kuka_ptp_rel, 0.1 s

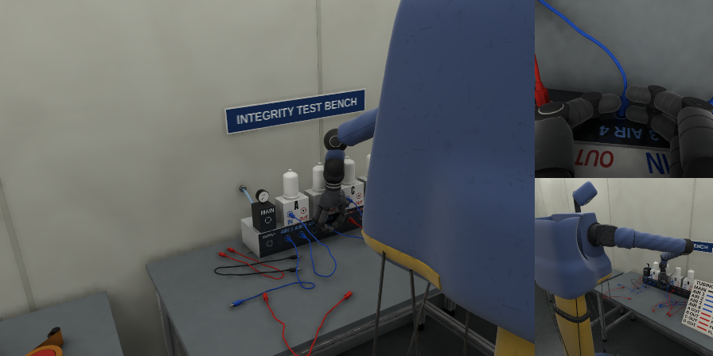R joints 75 44 -105 89 -60 -15 47, 783 -320 49, 10 0 -100, 7 100 1, 6, tips 0 -15 159, 15 12 158, -15 14 160. Torso joints 934. Base. Camera -361 719 799, 79 -52 -32, -57 -82 -6

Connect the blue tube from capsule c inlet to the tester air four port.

PTP_REL {A1 -0.01, A2 -0.03, A3 -0.01, A4 -0.10, A5 0.02, A6 0.05, A7 -0.05}
GRIP(20.1)
SET_thumb({thumb_x 0.0, thumb_y -1.3, thumb_z 0.3})
SET_index({index_x 0.0, index_y 1.4, index_z 0.1})
SET_middle({middle_x 0.0, middle_y 1.5, middle_z 0.2})
